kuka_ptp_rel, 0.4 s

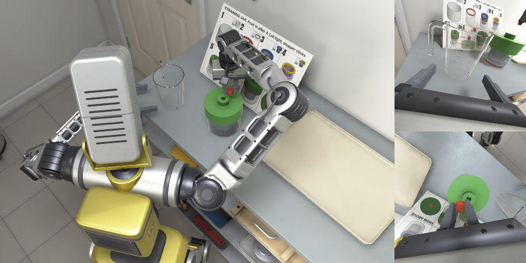R joints -48 145 55 92 123 -82 30, 464 -190 213, 0 0 -100, -24 97 0, 22. L joints 14 43 -22 110 88 -36 138, 494 132 69, 57 -78 -26, -80 -59 1, 110. Torso joints 423. Base. Camera -415 -371 1229, 55 20 -81, 24 -97 -7

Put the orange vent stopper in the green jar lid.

R: PTP_REL {A1 -7.31, A2 1.26, A3 7.42, A4 -1.09, A5 -5.06, A6 -1.36, A7 4.44}
R: GRIP(12.0)
L: PTP_REL {A1 -0.11, A2 0.00, A3 0.04, A4 -0.02, A5 0.11, A6 0.04, A7 -0.19}
